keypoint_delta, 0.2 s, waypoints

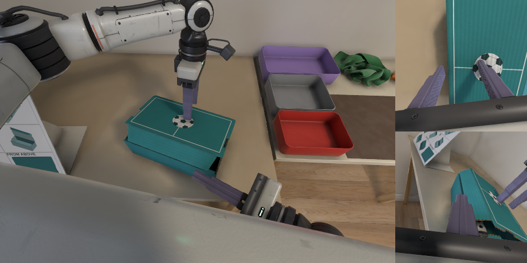R 3 413 133, -81 23 54, 48 -28 83, 0. L -22 437 362, -7 98 -17, -21 -18 -96, 68. Base. Head 12 58. Camera 547, 0 85 53, 100 0 0

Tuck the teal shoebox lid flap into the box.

R483495507501503501502505501 L504503504492494491504501496 B500500500
